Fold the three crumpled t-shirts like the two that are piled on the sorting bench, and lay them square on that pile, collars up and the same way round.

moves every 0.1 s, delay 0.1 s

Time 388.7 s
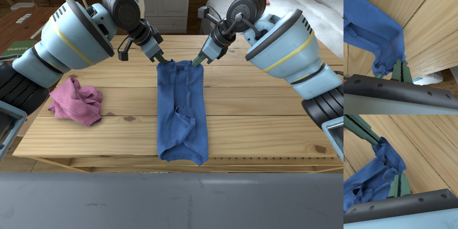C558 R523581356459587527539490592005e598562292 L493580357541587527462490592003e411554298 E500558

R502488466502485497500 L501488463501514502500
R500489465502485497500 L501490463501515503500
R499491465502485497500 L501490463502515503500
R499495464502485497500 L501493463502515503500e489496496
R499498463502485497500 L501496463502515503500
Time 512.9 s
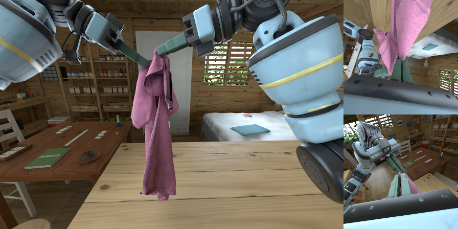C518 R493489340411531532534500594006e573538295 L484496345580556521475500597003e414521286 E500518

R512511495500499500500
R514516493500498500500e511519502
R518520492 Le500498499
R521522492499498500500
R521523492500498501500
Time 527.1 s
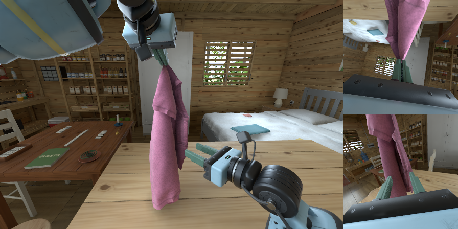C518 R516560342433506574574499567046e589615267 L495494358523552582404500527003e425506280 E500518

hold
Re507496502
Re522486504 Le501497497
R500500500e533478505
Re534473505
Re532471504
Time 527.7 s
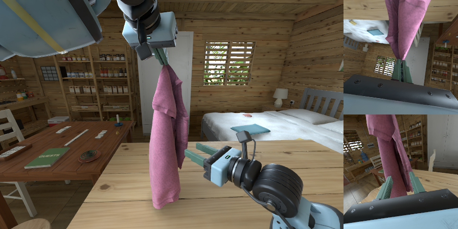C518 R516559342433506574574499567046e601606268 L495493357523552582404500527003e425505280 E500518

Re529470504
Re527470503
Re523470503
Re521469503
Re518470503
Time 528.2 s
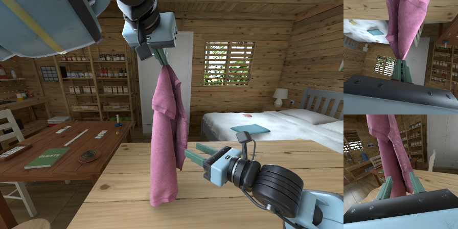C518 R516559342433506574574499567046e614591270 L495494357523552582404500527003e425505280 E500518

Re515471502
hold
Re504491500
hold
hold
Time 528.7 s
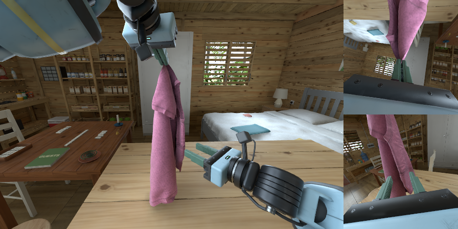C518 R516560342433506574574499567046e619583271 L495494358523552582404500527003e425505280 E500518

hold
hold
hold
hold
hold
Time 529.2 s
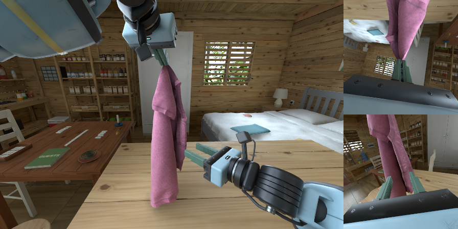C518 R516560342433506574574499567046e619583271 L495494358523552582404500527003e425505280 E500518

hold
hold
hold
hold
hold
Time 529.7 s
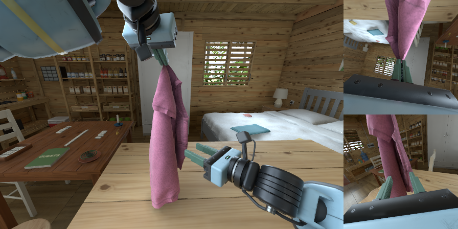C518 R516560342433506574574499567046e619583271 L495494358523552582404500527003e425505280 E500518

hold
hold
hold
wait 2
R497501501499502500500
R494502502499504499503
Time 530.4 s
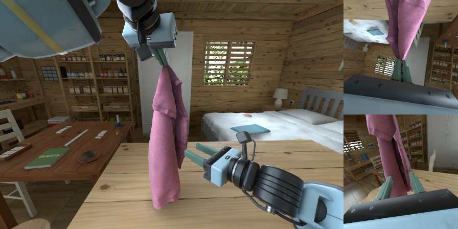C518 R516560342433506574574499567046e618583271 L495494358523552582404500527003e425505280 E500518

R490503504498506499500
R489503506498507499493
R488503509498507499500
R489503511498506499495
R491502512499504499500
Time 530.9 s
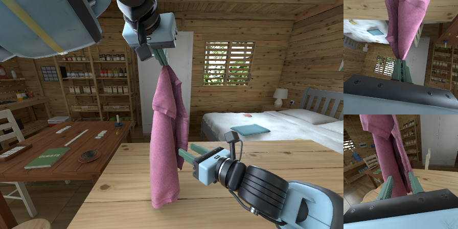C518 R511561346442510581581500558040e608587278 L495494358523552582404500527003e425505280 E500518

R492502512
R494502510
R496501507
R498501504
hold
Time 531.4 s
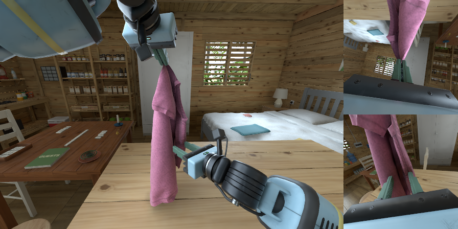C518 R507562351444511582583500556040e604587280 L495494358523552582404500527003e425505280 E500518

hold
hold
R500500500500500500460
hold
hold
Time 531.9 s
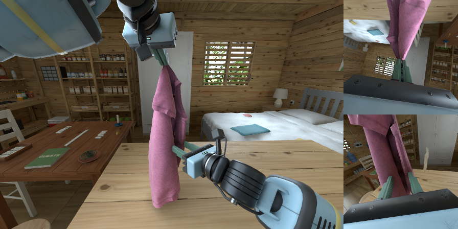C518 R507562351444511582583500557033e604588280 L495494358523552582404500527003e425505280 E500518

hold
hold
hold
hold
hold
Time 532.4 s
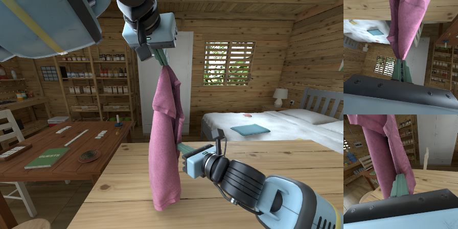C518 R507562351444511582583500557000e604588280 L495494358523552582404500527003e425505280 E500518

hold
hold
hold
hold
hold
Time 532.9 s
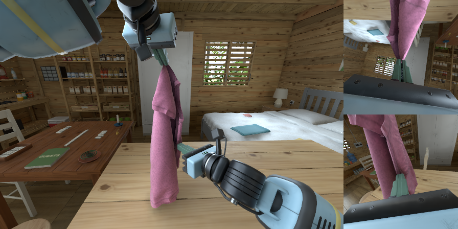C518 R507562351444511582582500557000e604588280 L495494358523552582404500527003e425505280 E500518

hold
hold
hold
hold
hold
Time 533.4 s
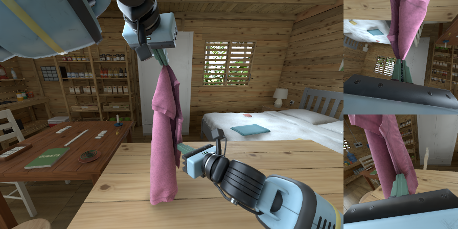C518 R507562351444511582582500557000e604588280 L495494358523552582404500527003e425505280 E500518

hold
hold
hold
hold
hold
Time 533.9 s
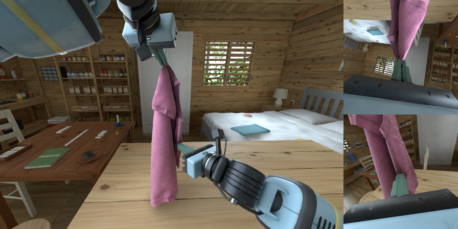C518 R507562351444511582583500557000e604588280 L495494358523552582404500527003e425505280 E500518

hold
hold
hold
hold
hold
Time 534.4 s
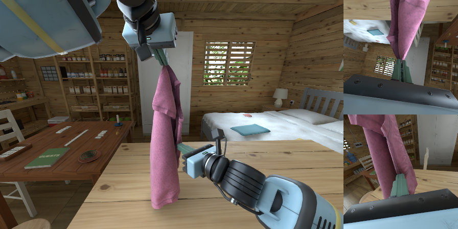C518 R507562351444511582583500557000e604588280 L495494358523552582404500527003e425505280 E500518

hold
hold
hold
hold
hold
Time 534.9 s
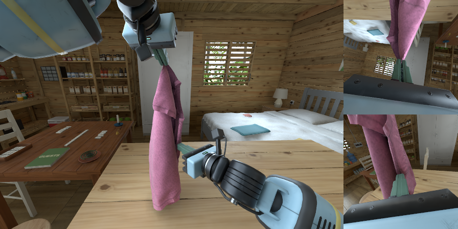C518 R507562351444511582583500557000e604588280 L495494358523552582404500527003e425505280 E500518

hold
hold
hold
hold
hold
